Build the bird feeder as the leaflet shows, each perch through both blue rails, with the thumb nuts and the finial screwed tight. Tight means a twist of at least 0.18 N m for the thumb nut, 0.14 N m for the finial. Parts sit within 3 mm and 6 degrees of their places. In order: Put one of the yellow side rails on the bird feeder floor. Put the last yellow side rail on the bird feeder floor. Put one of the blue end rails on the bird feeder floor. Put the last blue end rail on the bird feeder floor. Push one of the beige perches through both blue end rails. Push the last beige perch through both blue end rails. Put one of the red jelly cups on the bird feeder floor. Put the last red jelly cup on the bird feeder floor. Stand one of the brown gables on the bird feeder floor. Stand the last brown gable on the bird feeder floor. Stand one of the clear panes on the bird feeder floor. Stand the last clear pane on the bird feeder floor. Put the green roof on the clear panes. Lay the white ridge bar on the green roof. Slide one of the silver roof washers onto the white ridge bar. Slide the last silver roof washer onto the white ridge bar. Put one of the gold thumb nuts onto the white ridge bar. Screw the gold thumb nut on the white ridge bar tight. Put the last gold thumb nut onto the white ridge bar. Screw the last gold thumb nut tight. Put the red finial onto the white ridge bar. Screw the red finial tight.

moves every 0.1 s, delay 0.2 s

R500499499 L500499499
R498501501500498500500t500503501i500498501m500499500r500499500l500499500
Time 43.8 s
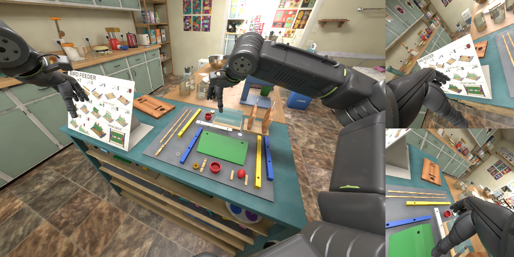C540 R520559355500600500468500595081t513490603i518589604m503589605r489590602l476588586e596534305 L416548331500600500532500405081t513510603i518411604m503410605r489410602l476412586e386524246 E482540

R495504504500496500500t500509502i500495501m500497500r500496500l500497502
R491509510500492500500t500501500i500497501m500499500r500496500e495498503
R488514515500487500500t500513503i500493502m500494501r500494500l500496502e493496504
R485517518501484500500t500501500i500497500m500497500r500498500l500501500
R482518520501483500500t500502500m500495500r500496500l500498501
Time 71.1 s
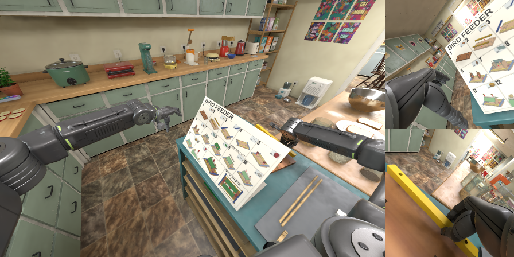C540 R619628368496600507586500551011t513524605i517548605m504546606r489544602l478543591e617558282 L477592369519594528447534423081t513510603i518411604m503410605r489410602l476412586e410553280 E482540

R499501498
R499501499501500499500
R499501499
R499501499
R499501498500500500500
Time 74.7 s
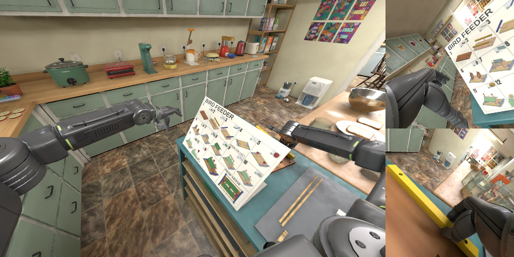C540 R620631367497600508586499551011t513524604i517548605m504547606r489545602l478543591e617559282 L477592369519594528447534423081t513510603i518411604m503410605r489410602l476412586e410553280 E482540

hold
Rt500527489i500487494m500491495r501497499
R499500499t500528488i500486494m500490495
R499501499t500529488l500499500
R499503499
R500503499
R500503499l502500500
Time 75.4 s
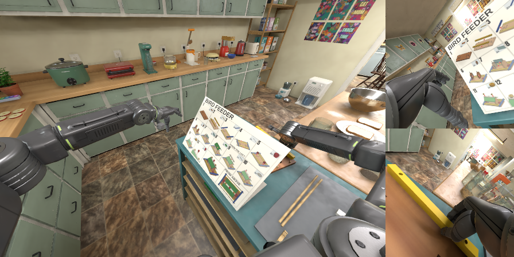C540 R620632368497600508586499551010t512524605i516548605m504546606r489544602l477543592e616559283 L477592369519594528447534423081t513510603i518411604m503410605r489410602l476412586e410553280 E482540

R499504499
R499506499
hold
R500507499l499499500
hold
hold
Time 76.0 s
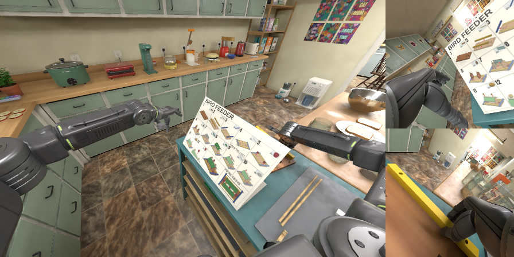C540 R620632368497600508586499551010t513525604i516548605m504546606r489544602l479543592e616559284 L478592370520594528447535423081t513510603i518411604m503410605r489410602l476412586e410553281 E482540

hold
Rt504529487m500491496
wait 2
R500506499
R500505499
R500504499
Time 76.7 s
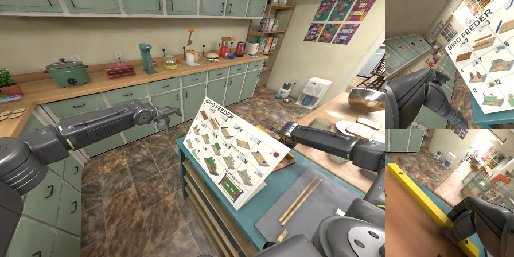C540 R620632368497600508586499551010t513525604i516548605m502546606r489544602l477543592e617560284 L478592370520594528447535423081t513510603i518411604m503410605r489410602l476412586e411553281 E482540

R500503499
R499502499
R499500499
R499499499
R499498499
R499497499t502529488i500485494m502490495r501496498
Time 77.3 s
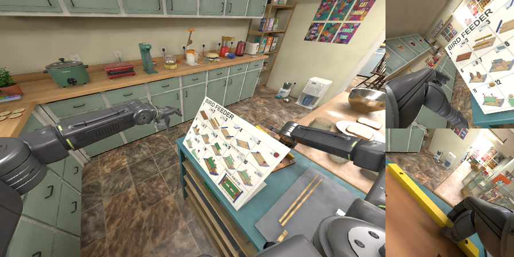C540 R620632368497600508586499551010t513525604i516548605m502546606r489545602l477543592e616559283 L478592370519594528447534423081t513510603i518411604m503410605r489410602l476412586e410553281 E482540

hold
R499497498
hold
hold
hold
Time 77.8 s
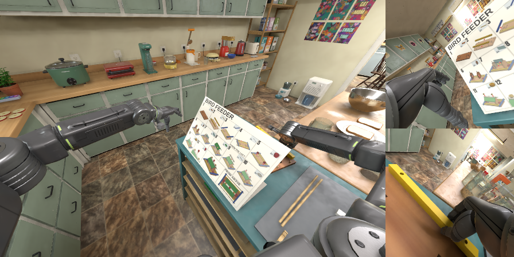C540 R619632367497600508586499551010t513525604i515548605m504547606r490544602l477543592e616559282 L477592369519594528447534423081t513510603i518411604m503410605r489410602l476412586e410552280 E482540

R499497499
R499496499
hold
hold
hold
R499501499t501529488r500497499
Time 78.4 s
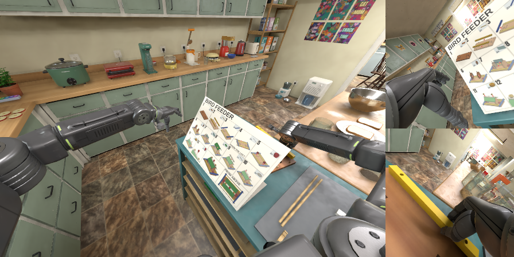C540 R619631367497600508586499551010t513525604i515548605m504547606r490544602l477543592e616559282 L477592369519594528447534423081t513510603i518411604m503410605r489410602l476412586e410552280 E482540

R499503499
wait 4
Rt500515495i501492497m500495497r501498499
Rt500499500i500499500m500499500r500499500
Ri500501500m500501500r500501500l500501500
Rt500499500i499502500m500502500r500502500l500502500
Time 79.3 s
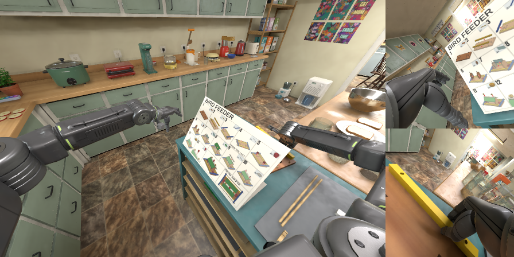C540 R619632368497600508586499551010t513525604i515549605m504547606r489545602l477543592e616559283 L477592369519594528447534423081t513510603i518411604m503410605r489410602l476412586e410553280 E482540

Rt500499500i499502500m500502500r500503500l500503500
Rt500498500i499503500m500503500r500503500l500504500
Rt500493500i501508500m500508500r500512500l500512500
Rt500491500i501513500m500512500r500516500l499517500
Rt500494500i502510500l499516500
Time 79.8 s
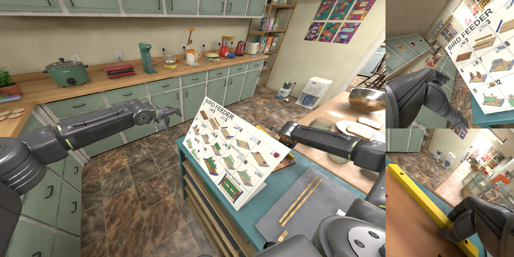C540 R619632368497600508586499551017t513521605i514552605m504550606r489548602l478546592e616559283 L477592369519594528447534423081t513510603i518411604m503410605r489410602l476412586e410553280 E482540

Ri502506500m500508499r500508500l500511500
hold
hold
Rt500501500
hold
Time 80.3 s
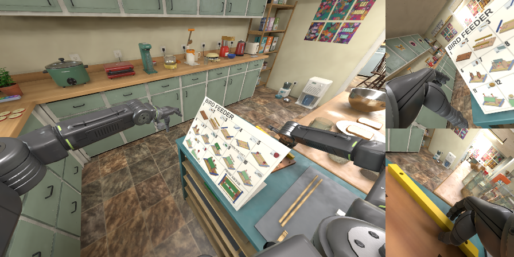C540 R619632368497600508586499551037t513514605i517563605m504564605r489564602l477565592e616559283 L477592369519594528447534423081t513510603i518411604m503410605r489410602l476412586e410553280 E482540

R500497499
R500492498
R500487498
R500485498
R500485499
R500485499
R500486499
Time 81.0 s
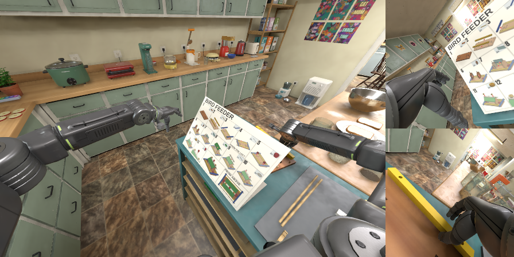C540 R619629367497600508586499551036t513515605i517563605m504564605r489564602l477565592e617558282 L477592369519594528447534423081t513510603i518411604m503410605r489410602l476412586e410553280 E482540

R499489499
R499492498
hold
hold
hold
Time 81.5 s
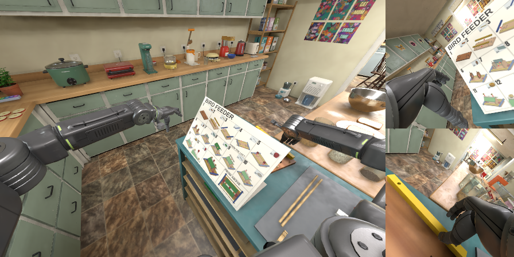C540 R620624367497600508586499551036t513515605i517563605m504564605r489564602l477565592e618558280 L477592369519594528447534423081t513510603i518411604m503410605r489410602l476412586e410553280 E482540

hold
R500495499e499496502 L499495498e501497501
R499489499e499490502 L499489498e501490501
R499480499e499482502 L499481498e502482501
R499473499e499477502 L500474498e502477501
R500467499e500473501 L500467498e502473501
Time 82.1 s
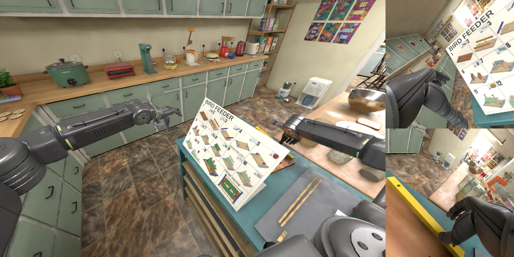C540 R620623367497600508586499551036t513515605i517563605m504564605r489564602l477565592e618558280 L477592369519594528447534423081t513510603i518411604m503410605r489410602l476412586e410553280 E482540

R500467498e500473501 L500467498e502472501
R499470498e500474501 L499470498e502473501
R499473498e499475502 L499474498e502475501
R499474499e499475502 L499475499e502476501
R500474499e499475502 L499474499e502476501
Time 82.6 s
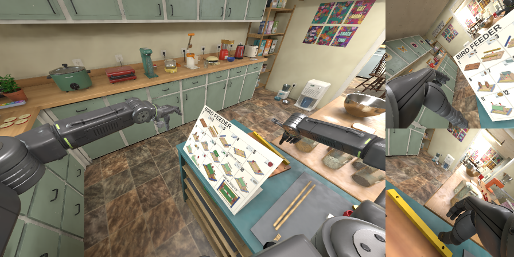C540 R620621367497600508586499551036t513515605i517563605m504564605r489564602l477565592e618558280 L477590369519594528447534423081t513510603i518411604m503410605r489410602l476412586e410553280 E482540

R500474499e499475502 L499473498e502475501
R499474498e499475502 L500474498e502475501
R499473498e499475502 L500474498e502475501
R499475498e499475502 L500476498e502477501
R499480499e498476504 L499480498e502479501
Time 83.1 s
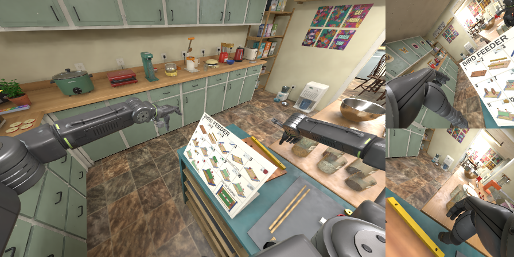C540 R620622367497600508586499551036t513515605i517563605m504564605r489564602l477565592e618558280 L477590369519594528447534423081t513510603i518411604m503410605r489410602l476412586e410553280 E482540

R499488499
hold
hold
hold
hold
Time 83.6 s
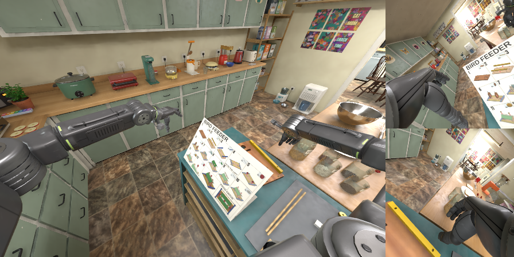C540 R620623367497600508586499551036t513515605i517563605m504564605r489564602l477565592e618557280 L477592369519594528447534423081t513510603i518411604m503410605r489410602l476412586e410553280 E482540

R499500495500497500500 L494498494500498500500
R498501491500494499500 L488499489500496500500
R497503485500489498500 L479499483499493500500
R496503480500486497500 L473499478499491500500
R496505477499484497500 L469499475499490500500
R496506476499483498500 L469500473499490501500
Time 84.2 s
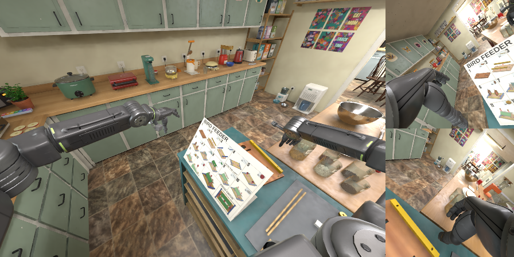C540 R619624365497600507582498557036t513515605i517563605m504564605r489564602l477565592e619557277 L474592367518594529450534420081t513510603i518411604m503410605r489410602l476412586e406552277 E482540

R495507477499483498500 L469500473498490501500
R495506478499483498500 L469500473498489501500e476498477
R495506477499483497500 L469501474498489500500
R495505476499483497500 L469502474498489500500
R495505476500483497500 L469501474498489500500
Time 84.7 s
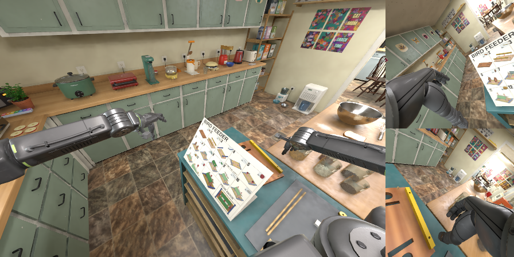C540 R618627356500600506565496576036t513515605i517563605m504564605r489564602l477565592e622555268 L460592356513595530463532413081t513510603i518411604m503410605r489410602l476412586e394552268 E482540

R495505476500482498500 L469501474498489501500
R495506477499482498500 L468502474498489501500
R496506477499483498500 L468502475498490501500
R496506478499483497500 L467502475498490500500e484499474
R496507477499483497500e501494485 L465502476498489500500
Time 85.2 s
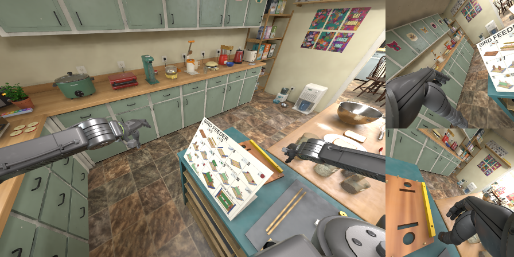C540 R616629346503600505542494590036t513515605i517563605m504564605r489564602l477565592e624551258 L447592345507595530479531407081t513510603i518411604m503410605r489410602l476412586e385553257 E482540

R495507477499483497500 L465502475498489501500
R495507477500483498500 L466502475498489501500
R495505478500483498500 L467500474498489501500e488497471
R496505478499483497500 L468499475498490500500
R496505478499483497500 L474499479498491500500
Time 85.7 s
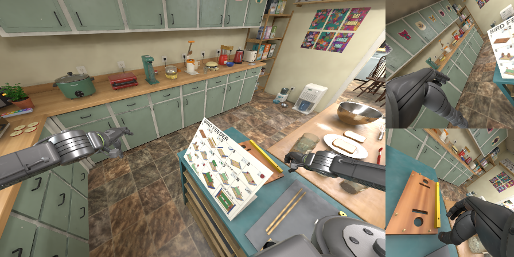C540 R614633337506600505517494598036t513515605i517563605m504564605r489564602l477565592e625548251 L432594335502596528494528404081t513510603i518411604m503410605r489410602l476412586e378554244 E482540

R496505477499483497500 L481500484498493500500
R495506477499483498500 L489500491
R494507477499483498500 L495499495
R494507478499483498500 L499499498
R495507478499483497500
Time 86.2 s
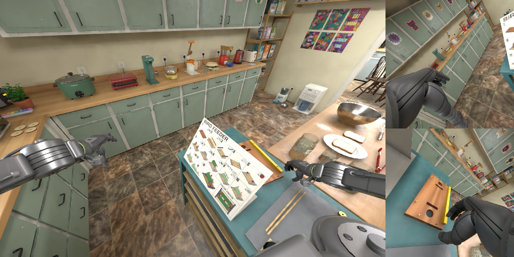C540 R613636327509599506490494599036t513515605i517563605m504564605r489564602l477565592e625544247 L421594327499597526506526404081t513510603i518411604m503410605r489410602l476412586e374554234 E482540

R495507478499483497500
R495507477500483497500
R496507475499483497500
R496507475499483497500
R496507475499483498500
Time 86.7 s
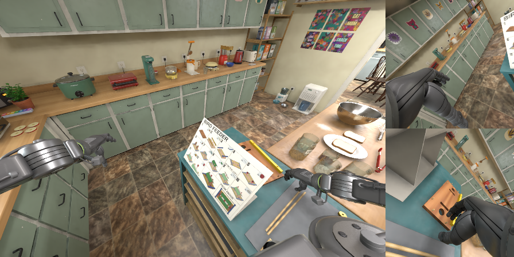C540 R611639318512599508464497593036t513515605i517563605m504564605r489564602l477565592e624541244 L421594326499597526506526404081t513510603i518411604m503410605r489410602l476412586e374553234 E482540

R496506477499483498500
R498505481499486498500
R499503486499490498500
R499501492500494499500
R499500496
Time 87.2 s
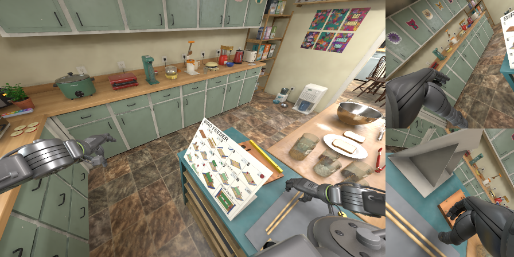C540 R609642308513599510442499581036t513515605i517563605m504564605r489564602l477565592e624539243 L421594327499597526506526404081t513510603i518411604m503410605r489410602l476412586e374553234 E482540

hold
hold
hold
hold
hold
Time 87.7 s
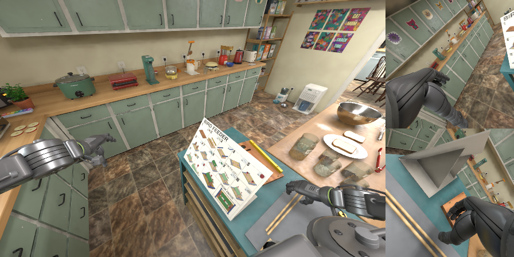C540 R609643306514598511438500578036t513515605i517563605m504564605r489564602l477565592e623539243 L421594327499597526506526404081t513510603i518411604m503410605r489410602l476412586e374553234 E482540

R500500499
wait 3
Rt499499500i501502500
Rt499494501i501508502m500504501r501495498l500499500
Rt499485501i501514502m500512502r501483489l502487497
Rt500478499i502520499m501521500r502470470l504473485
Rt501480498i502518497m501521499r502476463l505469468
Rm501515498r501488466l503480465
Rl501494473
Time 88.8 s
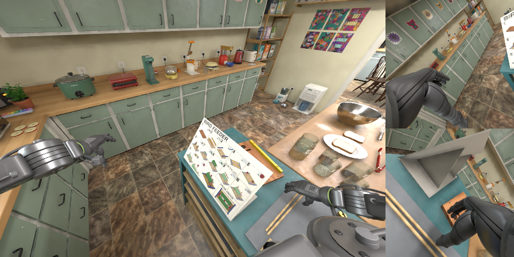C540 R609643306514598511438500578062t512502606i519578607m504575607r490546591l479551588e623539243 L421594327499597526506526404081t513510603i518411604m503410605r489410602l476412586e374553234 E482540

Rr500500492
Rl500501496
Rr500500499l500500499 E492502
Rr500500499l500500499 E468509
E435519
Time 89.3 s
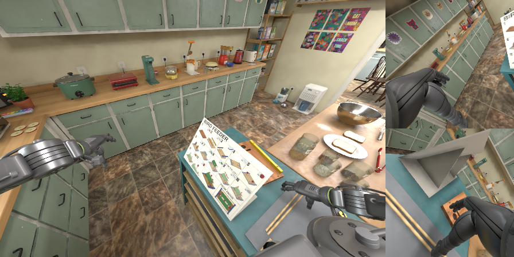C540 R609643306514598511438500578081t513490603i520590604m505590605r491534556l482533551e624539243 L421594327499597526506526404081t513510603i518411604m503410605r489410602l476412586e374553234 E482540

E403529
E383534
E381535
E398530
E431520
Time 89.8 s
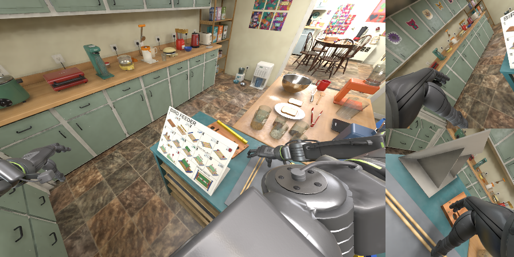C546 R575641340509598515415500552081t513490603i520590604m505590605r491534556l482533550e610536286 L392592294490597524539526412081t513510603i518411604m503410605r489410602l476412586e379551192 E462546

hold
hold
hold
hold
hold
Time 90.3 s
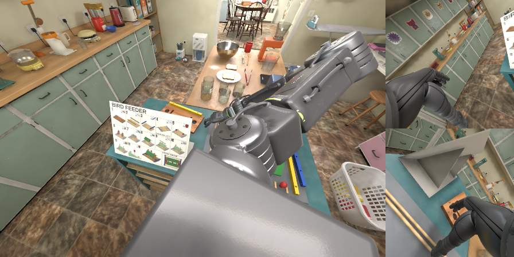C552 R529639361503598517402500518081t513490603i520590604m505590605r491534555l482533550e582534323 L375589252482597518568526432081t513510603i518411604m503410605r489410602l476412586e401549152 E440552

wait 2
B497500500
B489499498
B479498497
L505497497500500501500 B469498496
B459498495
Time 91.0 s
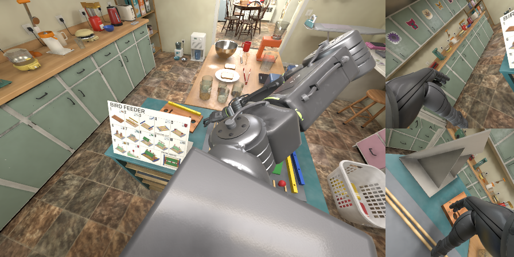C552 R530639361503598517401500517081t513490603i520590604m505590605r491534555l482533550e583534323 L375590251482597518569525432081t513510603i518411604m503410605r489410602l476412586e402549151 E440552

L503498497 B451497493
B445496492
B439496491
B435496491
B432496491
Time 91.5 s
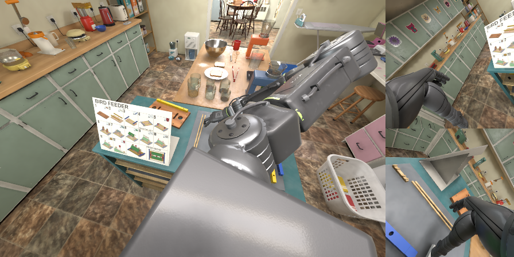C552 R529638361503598517401500517081t513490603i520590604m505590605r491534555l482533550e582534323 L375589251481597518568526432081t513510603i518411604m503410605r489410602l476412586e401549151 E440552

B431495491
B432495491
B434496491
B438496491
B443496492
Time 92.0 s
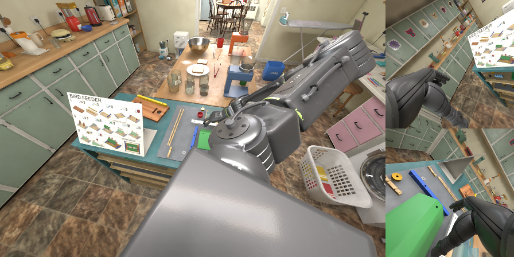C552 R529638361503598517401500517081t513490603i520590604m505590605r491534555l482533550e581534324 L375589252481597518569526432081t513510603i518411604m503410605r489410602l476412586e401549152 E440552

B449497493
B457498494
B466498495
B475498497
B485499498
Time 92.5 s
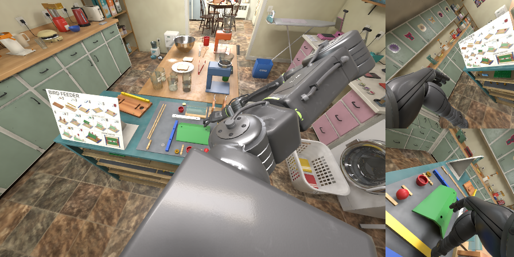C552 R528638361503598517401500517081t513490603i520590604m505590605r491534555l482533550e580534324 L374589252481597518568526432081t513510603i518411604m503410605r489410602l476412586e400549152 E440552

hold
hold
hold
hold
hold
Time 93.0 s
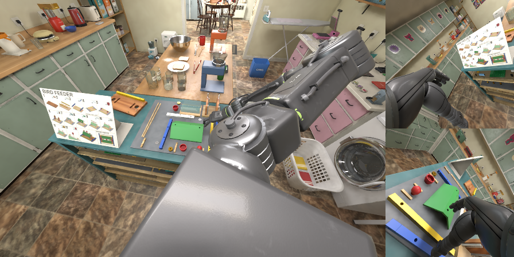C552 R529638361503598517401500517081t513490603i520590604m505590605r491534555l482533550e581534324 L374589252481597518568526432081t513510603i518411604m503410605r489410602l476412586e400549152 E440552

hold
hold
hold
hold
hold
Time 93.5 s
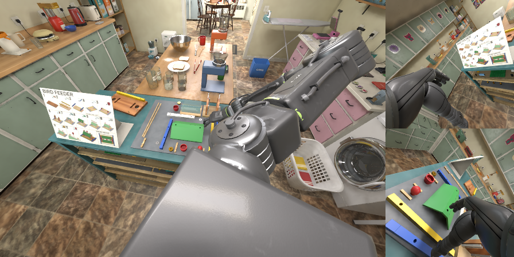C552 R529638361503598517401500517081t513490603i520590604m505590605r491534555l482533550e581534323 L375589252481597518568526432081t513510603i518411604m503410605r489410602l476412586e401549152 E440552

hold
hold
R501500499t499508501i500496501m500495500
R500502499t499514501i500490501m500490500
R500504499t500515501i500488501m500487500
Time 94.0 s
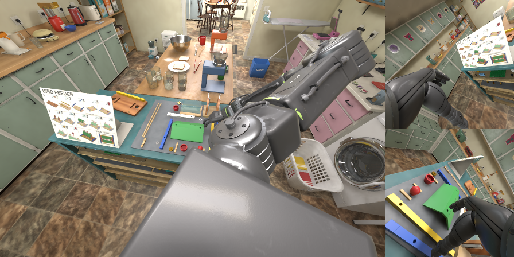C552 R529638361503598517401500517081t513490603i520590604m505590605r491534555l482533550e582534323 L375589252481597518569526432081t513510603i518411604m503410605r489410602l476412586e401549152 E440552

R500506498t500512500i500488500m500487500
R500507498t500512500i500489500m500488500
R500507499500499500500t500514500i500488500m500488500
R500507500t500508500i500488500m500488500
R500509500t500505500i500489500m500489500
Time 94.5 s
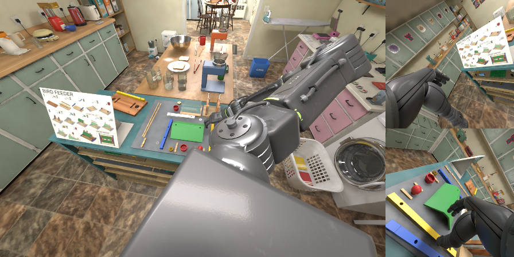C552 R529641361503598517401500517053t513508605i520573605m505573605r491534555l482533550e582536324 L375589252482597518569526432081t513510603i518411604m503410605r489410602l476412586e401549152 E440552

R500517500t500503500i500495500m500495500
R501526501i500496500m500496500
R501532501t500503500
R501531501t500506499i500495499m500496499
R500521500t500502500i500499500m501500500
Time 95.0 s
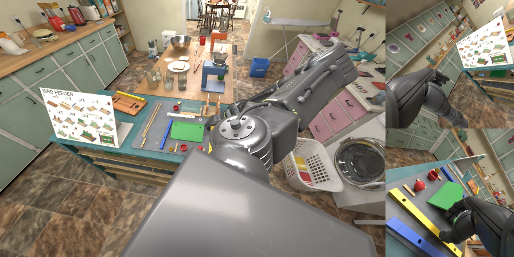C552 R529647362503598517401500516030t513518605i520560605m505560605r491534555l482533550e582542326 L375589252482597518569526432081t513510603i518411604m503410605r489410602l476412586e401549152 E440552

R501510499
hold
Rt500499500i500501500
hold
hold
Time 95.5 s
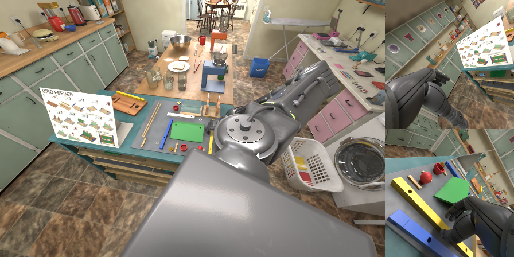C552 R529656362503598517401500516025t512521605i520558605m506559605r491534555l482533550e581551326 L375589252481597518569526432081t513510603i518411604m503410605r489410602l476412586e401549151 E440552

R501505499
R501511498
R500514497
R500514497e497511503
R500509498
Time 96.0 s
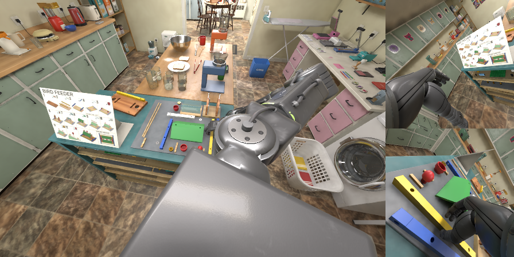C552 R529658362503598517401500516026t512520604i520559605m506559605r491534555l482533550e581552327 L375589252481597518569526432081t513510603i518411604m503410605r489410602l476412586e401549152 E440552

hold
hold
hold
R500501497e493496508
R499504498
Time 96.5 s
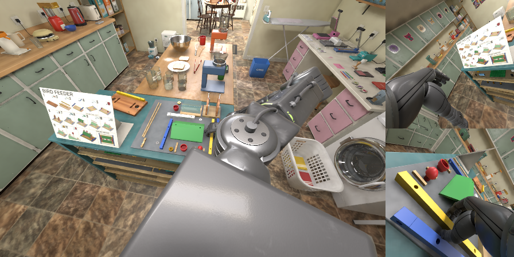C552 R529661362503598517401500516026t512520604i520559605m506559605r491534555l482533550e580555327 L375589252481597518569526432081t513510603i518411604m503410605r489410602l476412586e401549152 E440552

R500504499
hold
hold
Ri501502501
Ri501503501
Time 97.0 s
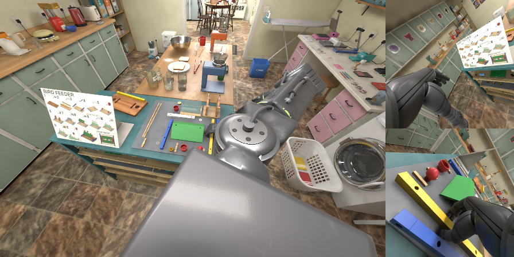C552 R528663362502598517401500516025t512520604i519557605m506559605r491534555l482533550e577554331 L375590252481597518569526432081t513510603i518411604m503410605r489410602l476412586e401549152 E440552

hold
Ri501503501
Rt500503500i501500501m500498500
Rt500505500i500497501m500495500
hold
Rt500504500i500496500m500495500
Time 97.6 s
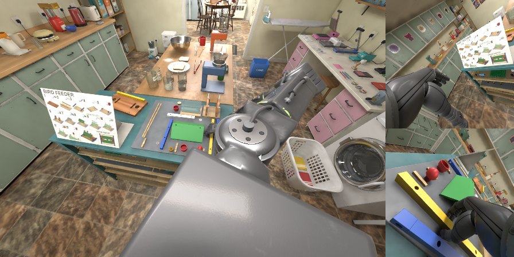C552 R528663362502598517401499516023t512521604i520557605m506558605r491534555l482533550e577554331 L375590252482597518569526432081t513510603i518411604m503410605r489410602l476412586e401549152 E440552

Rt500504500i500495500m500495500
Rt500504500m500495500
Rt500499500i500495500m500497500
Ri500494500m499500500
Ri500493500
Ri500492499
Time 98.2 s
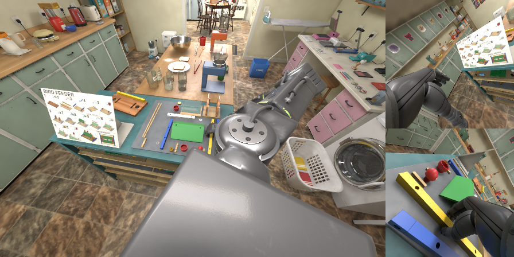C552 R528662362502598517401499516015t513525605i519554606m506552606r491534555l482533550e577554331 L375590252482597518569526432081t513510603i518411604m503410605r489410602l476412586e401549152 E440552

Ri500490499
Ri500489499
Rt500502499i500492498m500499499
Rt501509497i499492496m500495498r500500499l501500499
Rt502517495i498491496m500493497r500500497l501500498
